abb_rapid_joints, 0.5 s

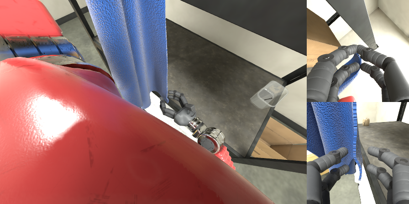R joints 6 25 -56 126 53 -31 57, 260 143 985, 16 97 -17, 99 -16 0, 33, tips 18 -24 147, 18 25 147, -18 24 146, -18 -24 147. L joints -27 110 116 94 -48 67 -26, 225 281 1764, 58 -81 10, -56 -31 77, 0, tips 18 3 146, 18 -6 147, -18 -4 146, -18 13 145. Torso joints 521. Head 43 66. Camera 62 41 1422, 30 28 -91, 68 -73 0
T_ROB_R: MoveAbsJ [6.3,25.4,-56.4,126.0,53.0,-31.3,57.0], vmax, fine, tool0;
T_ROB_R: g_MoveTo 32.8;
T_ROB_R: Set_thumb [18.1,-24.2,146.5];
T_ROB_R: Set_index [18.4,24.6,146.6];
T_ROB_R: Set_middle [-18.4,24.2,146.4];
T_ROB_R: Set_ring [-18.4,-24.4,146.6];
T_ROB_L: MoveAbsJ [-26.9,110.3,116.3,93.6,-48.4,67.1,-25.9], vmax, fine, tool0;
T_ROB_L: g_MoveTo 0.0;
T_ROB_L: Set_thumb [18.4,3.0,146.4];
T_ROB_L: Set_index [18.4,-5.8,147.3];
T_ROB_L: Set_middle [-18.4,-3.8,146.4];
T_ROB_L: Set_ring [-18.4,12.7,145.4];
Set_torso [521.5];
Set_head [43.0,65.9];

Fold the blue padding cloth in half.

T_ROB_R: MoveAbsJ [6.4,25.0,-56.0,126.4,52.6,-32.0,57.7], vmax, fine, tool0;
T_ROB_R: g_MoveTo 16.6;
T_ROB_R: Set_thumb [18.1,-16.1,146.7];
T_ROB_R: Set_index [18.4,14.0,147.2];
T_ROB_R: Set_middle [-18.4,14.7,147.0];
T_ROB_R: Set_ring [-18.4,-13.8,147.2];
T_ROB_L: MoveAbsJ [-26.8,110.3,116.3,93.6,-48.4,67.1,-25.7], vmax, fine, tool0;
T_ROB_L: Set_thumb [18.4,-27.4,124.6];
T_ROB_L: Set_index [18.4,38.2,111.5];
T_ROB_L: Set_middle [-18.4,38.0,112.3];
T_ROB_L: Set_ring [-18.4,-28.7,117.0];
